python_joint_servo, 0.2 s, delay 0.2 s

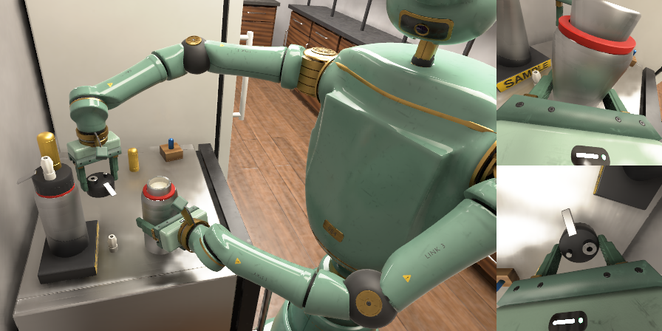R joints 95 50 -111 63 -105 84 -115, 548 -441 89, 1 -1 -100, 98 20 1, 69. L joints 48 -6 -70 64 92 -22 135, 465 -258 86, 23 -94 -26, -97 -23 0, 78. Torso joints 393. Base. Camera 677 340 657, -51 -66 -55, -83 55 11
right.servo_j([1.657, 0.875, -1.938, 1.098, -1.835, 1.474, -2.000])
right.gripper.move(0.069)
left.servo_j([0.835, -0.103, -1.217, 1.111, 1.605, -0.380, 2.354])
left.gripper.move(0.078)
torso.move(0.393)
base.move(0.000, 0.000, 0.000)

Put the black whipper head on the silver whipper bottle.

right.servo_j([1.904, 0.945, -1.976, 1.476, -1.910, 1.663, -2.168])
right.gripper.move(0.059)
left.servo_j([0.835, -0.102, -1.219, 1.114, 1.602, -0.379, 2.360])
left.gripper.move(0.068)
